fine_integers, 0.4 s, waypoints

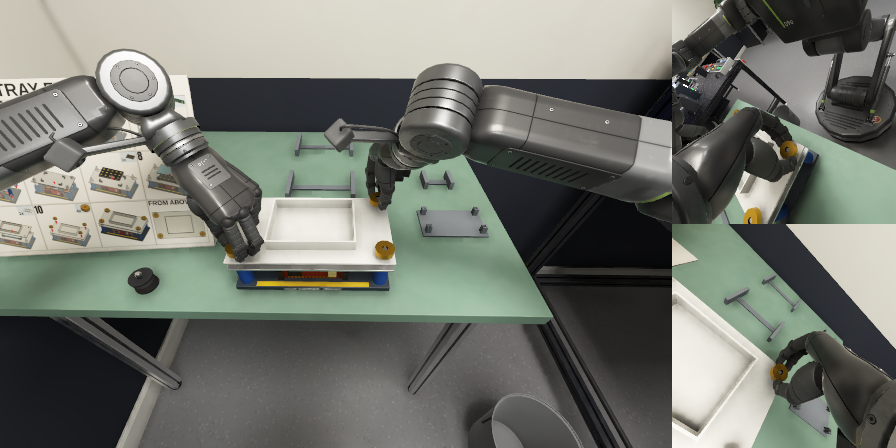R 557 -71 102, 0 0 -100, 99 13 0, 21, tips 14 30 124, 24 67 126, 6 65 125, -10 42 56, -22 42 51. L 442 157 102, 0 0 -100, 56 83 0, 23, tips 17 -28 124, 24 -66 125, 6 -65 125, -10 -43 56, -22 -42 51. Base. Head 1 35. Camera 178 1 423, 69 1 -72, 1 -100 0
55651,-7093,10173,-20636,-23633,9,2083,1388,2974,12388,2441,6653,12554,572,6460,12477,-1014,4239,5609,-2200,4195,5059,44236,15725,10249,9148,30048,39,2258,1662,-2755,12416,2401,-6573,12546,632,-6454,12515,-1001,-4272,5609,-2174,-4197,5119,0,0,0,127,6086

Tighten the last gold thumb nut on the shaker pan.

55684,-6959,10247,-28527,-13298,0,1998,1469,2943,12367,2444,6709,12549,575,6565,12479,-1063,4192,5665,-2163,4199,5043,44270,15647,10207,20587,23783,37,2229,1636,-2678,12397,2390,-6548,12513,646,-6557,12509,-1014,-4305,5591,-2137,-4197,5120,2,8,5,124,6086
